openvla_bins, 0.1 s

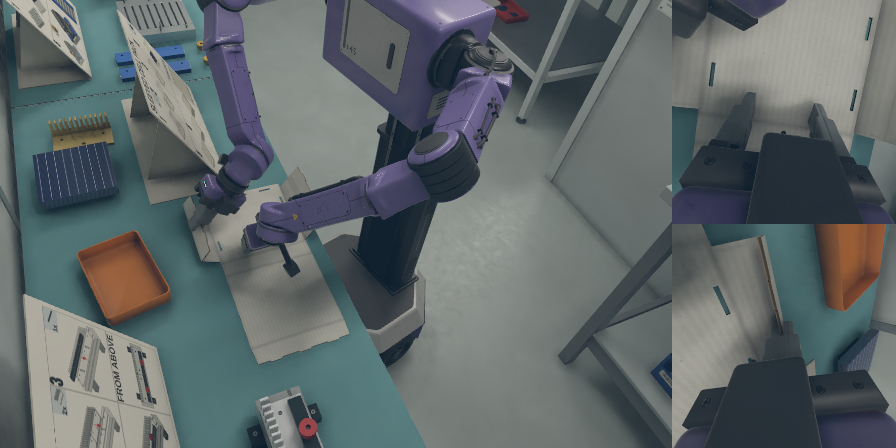R -312 0 1206, -65 66 37, -65 -23 -72, 2. L -165 39 1212, -28 21 94, 91 -24 33, 66. Base. Camera 1820, 10 -65 -75

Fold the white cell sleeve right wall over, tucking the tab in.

128 129 129 125 121 133 8 128 128 128 128 128 128 179 128 128 128
